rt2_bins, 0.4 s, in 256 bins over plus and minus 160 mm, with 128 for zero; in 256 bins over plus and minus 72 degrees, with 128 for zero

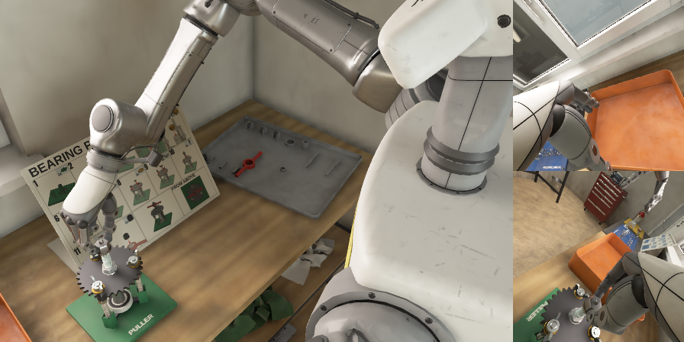R 594 14 214, 1 3 -100, 10 99 3, 8, tips 16 33 134, 17 67 135, 7 47 73, -11 44 64. L 596 375 342, 0 0 -100, -99 -11 0, 104, tips 9 10 133, 25 -112 135, 6 -113 135, -11 -113 131. Base. Camera 88 408 854, 33 -70 -63, -91 -42 0

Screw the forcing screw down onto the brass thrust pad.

0 128 128 127 129 128 49 255 128 128 128 128 128 128 128 128 125 128 129 126 128 128 128 128 128 128 0 128 128 128 128 128 128 128 128 128 128 128 128 128 128 128
